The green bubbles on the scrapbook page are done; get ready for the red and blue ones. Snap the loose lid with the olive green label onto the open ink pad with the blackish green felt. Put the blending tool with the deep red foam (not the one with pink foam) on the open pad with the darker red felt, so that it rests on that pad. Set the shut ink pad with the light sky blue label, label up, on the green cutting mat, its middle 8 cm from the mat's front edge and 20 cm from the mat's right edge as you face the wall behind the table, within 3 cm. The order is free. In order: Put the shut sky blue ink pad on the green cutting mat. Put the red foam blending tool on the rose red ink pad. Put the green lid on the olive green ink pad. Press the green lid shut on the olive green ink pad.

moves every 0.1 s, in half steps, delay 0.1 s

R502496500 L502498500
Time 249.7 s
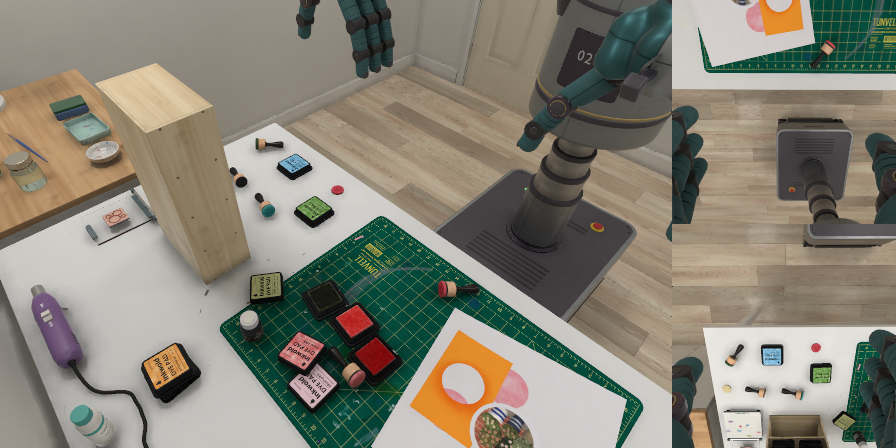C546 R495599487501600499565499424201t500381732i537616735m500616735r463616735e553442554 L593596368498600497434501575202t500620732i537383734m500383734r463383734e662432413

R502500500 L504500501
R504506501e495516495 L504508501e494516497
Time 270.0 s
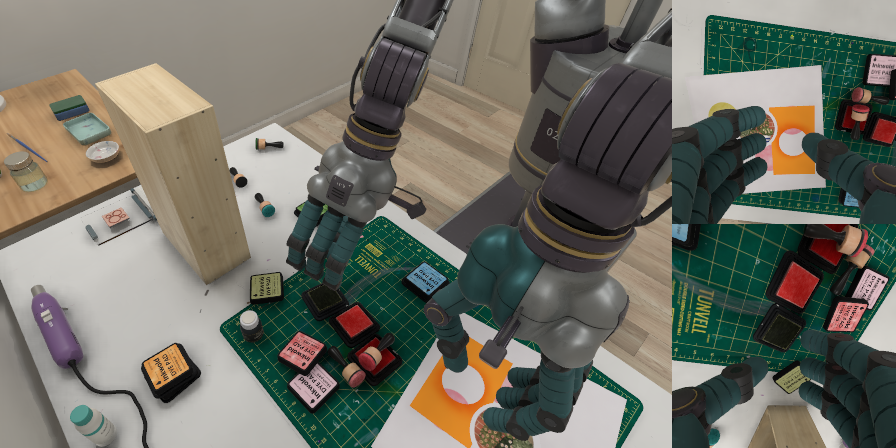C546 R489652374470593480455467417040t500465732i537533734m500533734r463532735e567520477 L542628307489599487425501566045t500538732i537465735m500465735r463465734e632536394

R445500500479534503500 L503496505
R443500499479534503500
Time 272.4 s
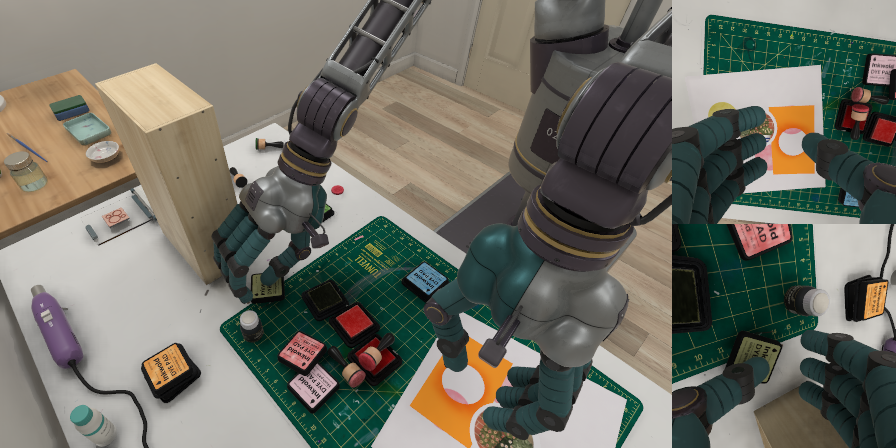C546 R457664374457586472427449455037t500467731i537533734m500533734r463532735e559540474 L542628307490599487425501566045t500538732i537465735m500465735r463465734e633536394

R544500553t500496501
R542500553
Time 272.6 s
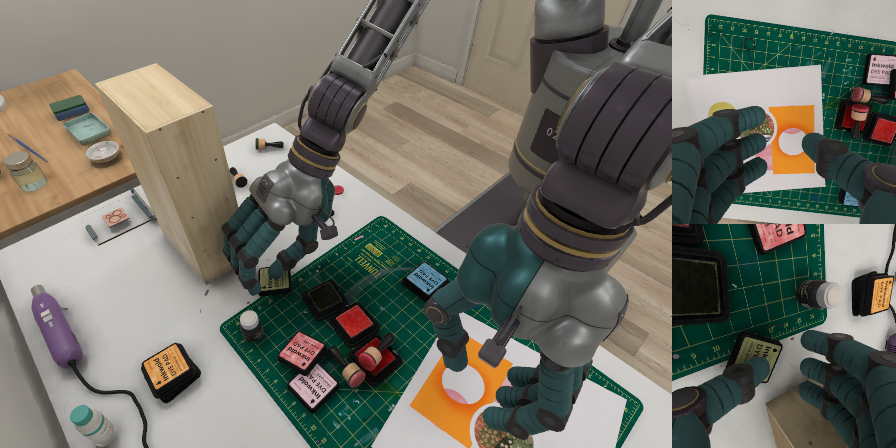C546 R461664378457585471427448456037t500467731i537533734m500533734r463532735e560533476 L542628307490599487425501566045t500538732i537465735m500465735r463465734e632536394

R540502555e506462515
R536502554t500495502e503468517
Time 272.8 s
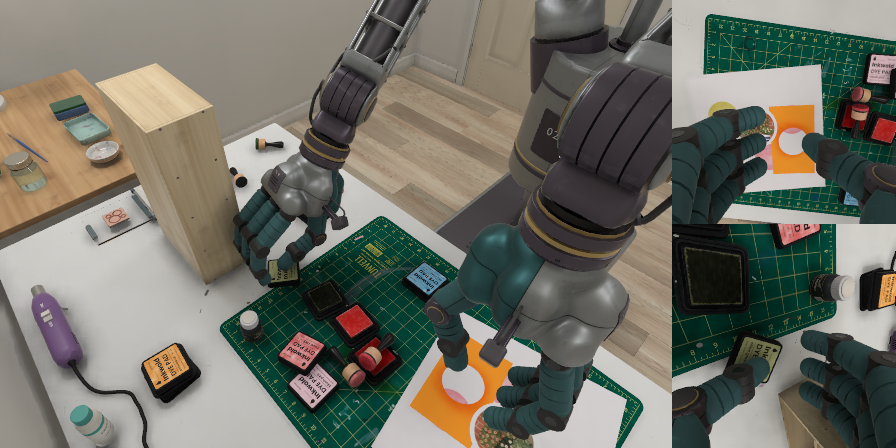C546 R465664384456585470427447456037t500467731i537533734m500533734r463532735e563526478 L542628307490599487425501566045t500538732i537465735m500465735r463465734e632537394

R534500556t500494502
R532500558
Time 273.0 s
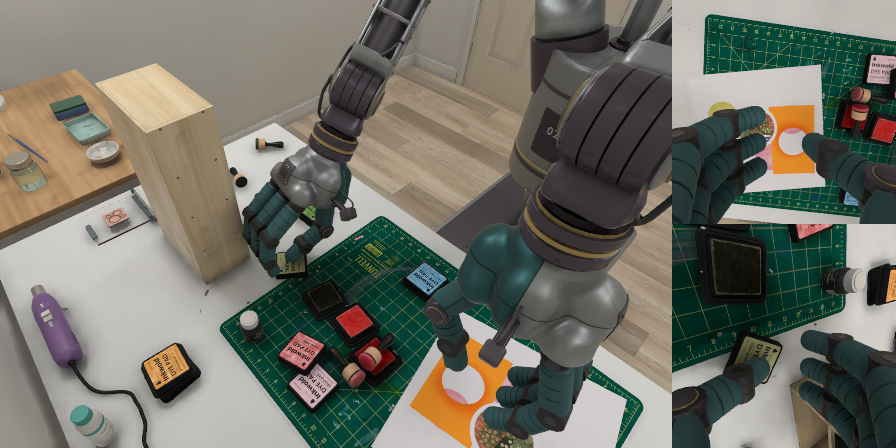C546 R468664389456585470427447456037t500467731i537533734m500533734r463532735e564520480 L542628307490599487425501566045t500538732i537465735m500465735r463465734e632536394

R532500558t500493502
R526500553
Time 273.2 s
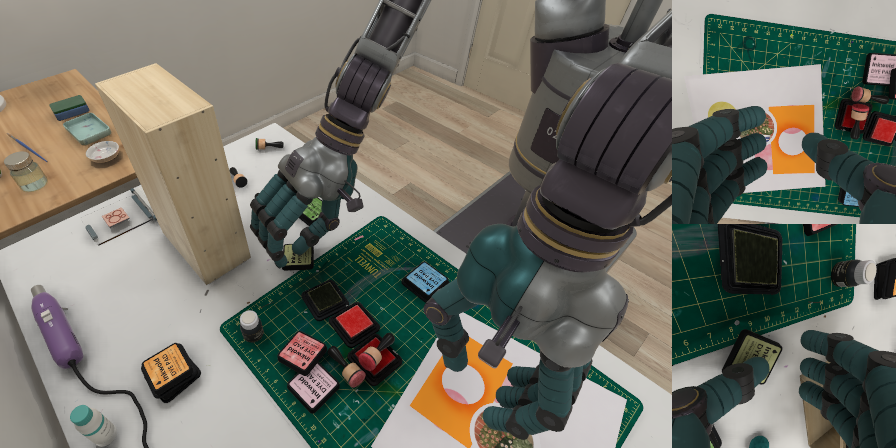C546 R471664394456585470427447456038t500467731i537533734m500533734r463532735e566516481 L542628307490599487425501566045t500538732i537465735m500465735r463465734e632536394

R522496542t500493502
R514482525505502497500
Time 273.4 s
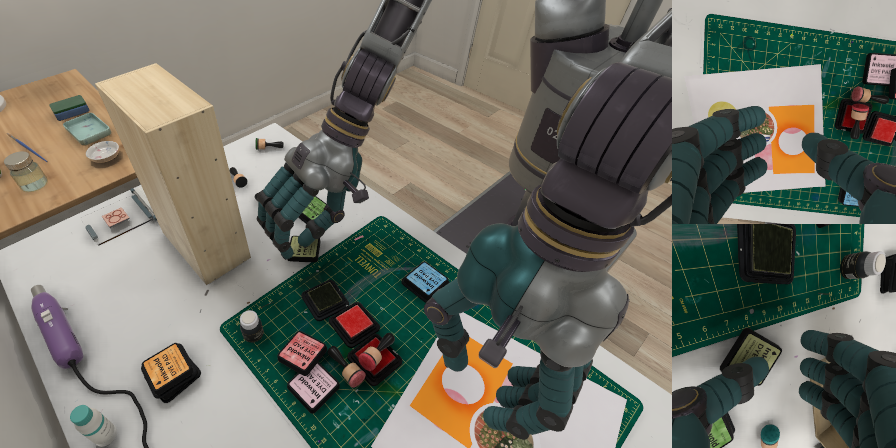C546 R474664399457585470427447456039t500466732i537533734m500533734r463532735e568512483 L542628307490599487425501566045t500538732i537465735m500465735r463465734e632536394

R506466511505504495500
R504464503506510487500t500498500
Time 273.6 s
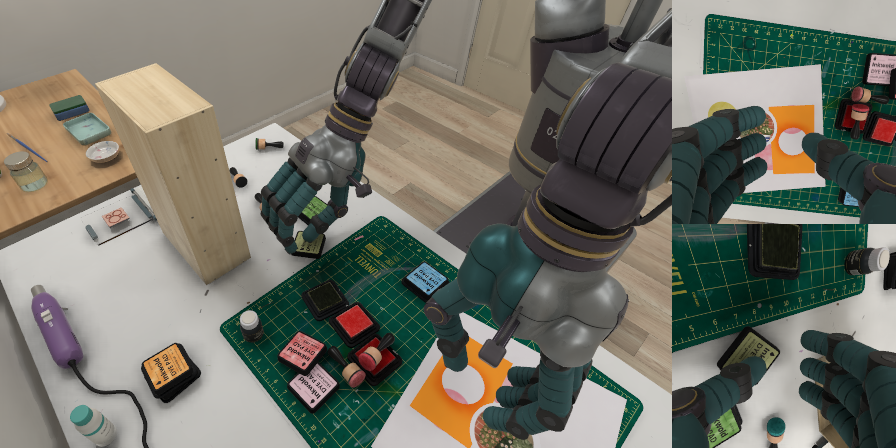C546 R475662402457586471427448456043t500461733i537533734m500533734r463532735e569509484 L542628307490599487425501566045t500538732i537465735m500465735r463465734e632536394

R504472503506516477500i500503500m500503500r500504500
R503484505507520471500t500495499i500509500m500509500r500509500
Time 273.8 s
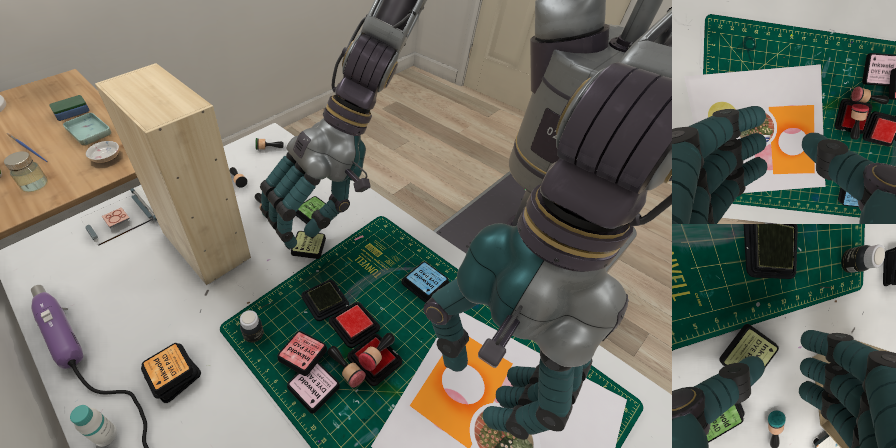C546 R476659402460588475422453458044t500460733i537533734m500533734r463532735e568508486 L542628307490599487425501566045t500538732i537465735m500465735r463465734e632536394

R501490506507522471500t500490499i500514500m500514500r500514500
R505496505509522471500t500485499i500517500m500517500r500517500
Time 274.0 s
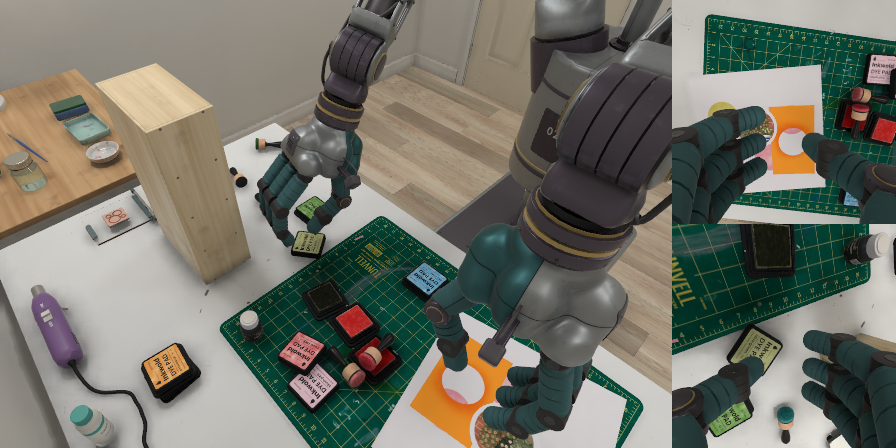C546 R476658403467592480415462463051t500458733i537538735m500538734r463538735e564510489 L542628307490599487425501566045t500538732i537465735m500465735r463465734e632536394

R505496505509524471500
R505500505509524471500
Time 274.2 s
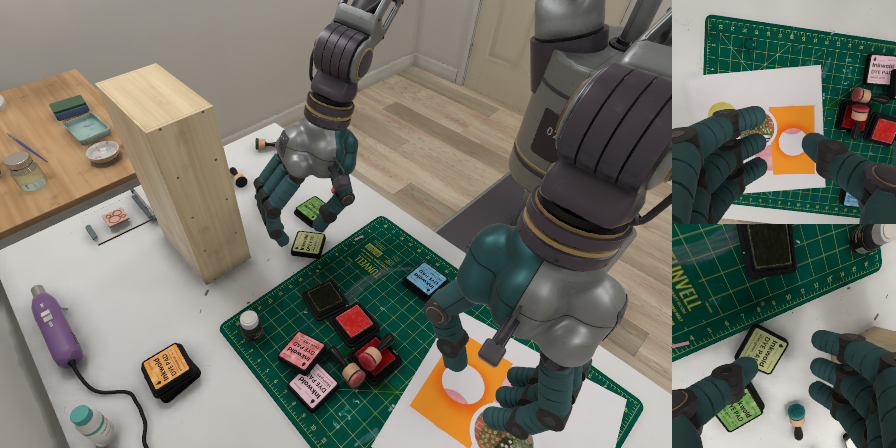C546 R477658403475596485409472469070t500450732i537548735m500549734r463548735e560514489 L542628307489599487425501566045t500538732i537465735m500465735r463465734e632536394

R501502504510524473500
R503504505510522475500
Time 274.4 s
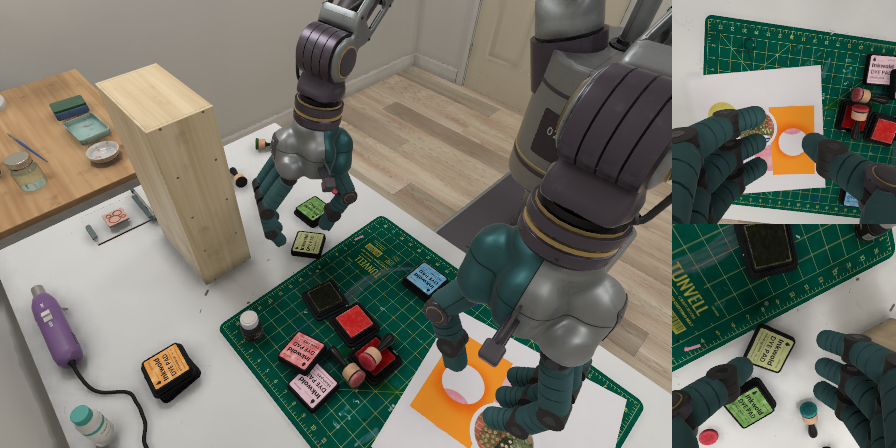C546 R478658404484598490405482477078t500446732i537552735m500552734r463552735e558520488 L542628307489599487425501566045t500538732i537465735m500465735r463465734e633536394

R505504505510520477500t500499500
R503502505509516483500
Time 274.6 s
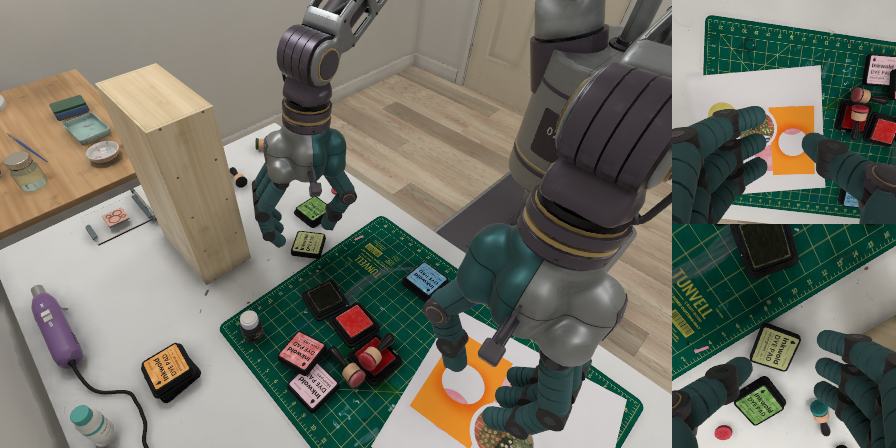C546 R479659404491600495402491484079t500445732i537552735m500553734r463553735e555527485 L542628307489599487425501566045t500538732i537465735m500465735r463465734e633535394

R504500503506510489500
hold
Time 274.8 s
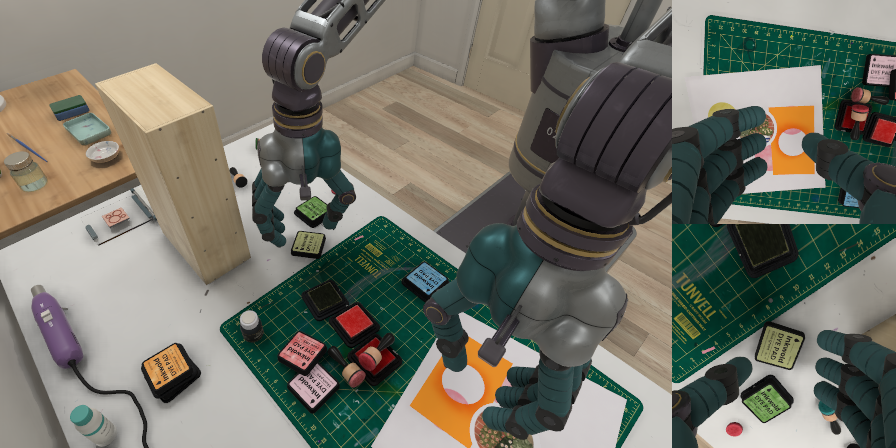C546 R479659405497600498401497489079t500445732i537552735m500553734r463553735e554534483 L542628307489599487425501566045t500538732i537465735m500465735r463465734e633535394

hold
R502496502500500500500
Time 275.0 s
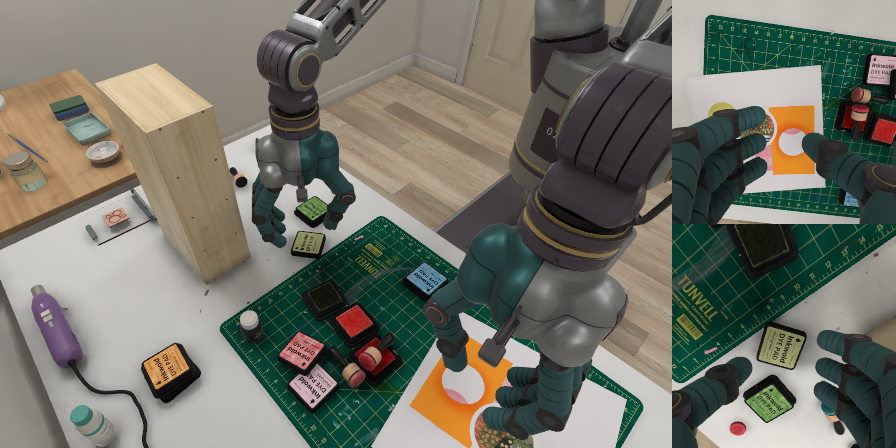C546 R479659405498600499401498490079t500445732i537552735m500553734r463553735e553537482 L542628307489599487425501566045t500538732i537465735m500465735r463465734e633535394

hold
hold
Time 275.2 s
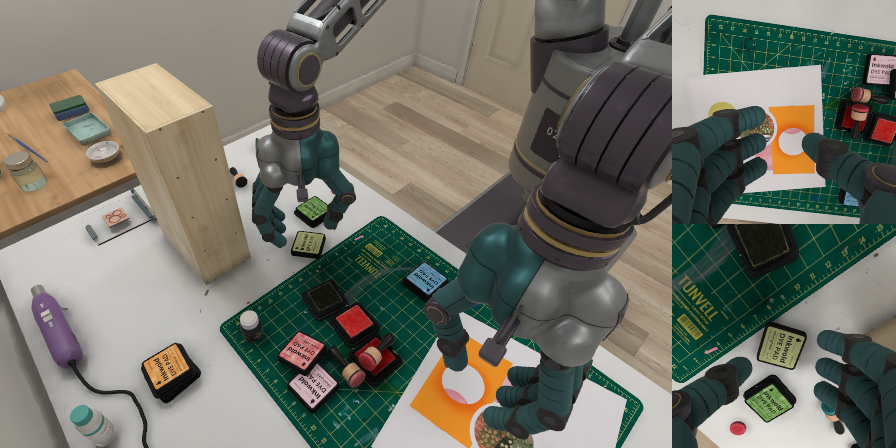C546 R479659405499600499401499490079t500445732i537552735m500553734r463553735e553537482 L542628307489599487425501566045t500538732i537465735m500465735r463465734e633536394

hold
R504498503500508500500t500501500r500499500
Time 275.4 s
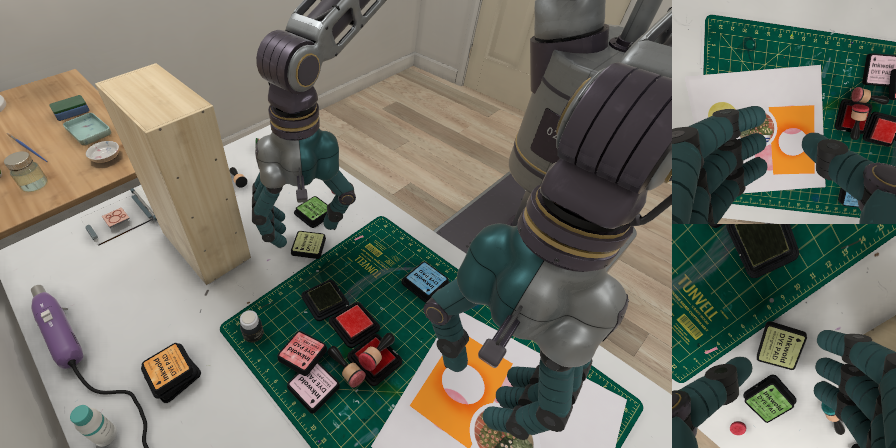C546 R479659405499600499401499490079t500445732i537552735m500553734r463553735e553537482 L542628307490599487425501566045t500538732i537465735m500465735r463465734e633536394

R503502505500516500500t500503500i500498500m500499500r500498500
R505508505500526500500t500502500m500498500
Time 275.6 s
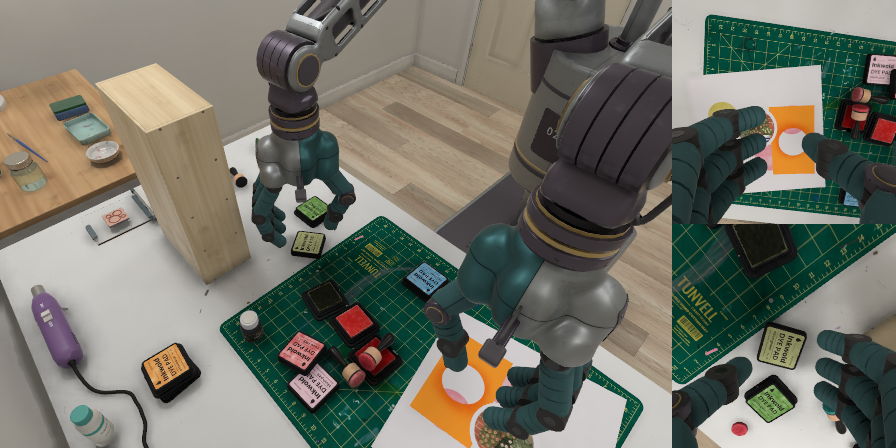C546 R480659405499600499400499493079t500445732i537552735m500553734r463553735e553537482 L542628307490599487425501566045t500538732i537465735m500465735r463465734e632536394

R505514505500532500500i500499500m500499500
R507518505500534500500t500503500i500498500m500498500r500498500
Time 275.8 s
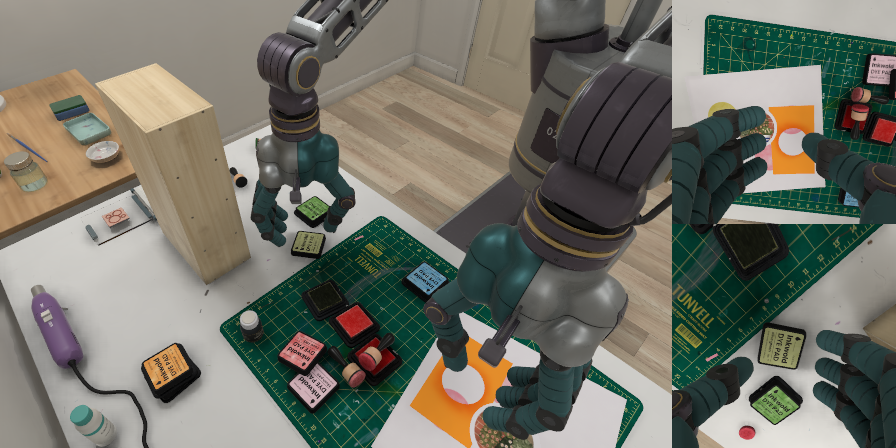C546 R480661405499600499400499503077t500446732i537551735m500552734r463551735e553538482 L542628307490599487425501566045t500538732i537465735m500465735r463465734e632536394

R507524507500532500500t500501500i500499500m500500501r500499500
R505528507500520500500t500503500i500498500m500499500r500498500
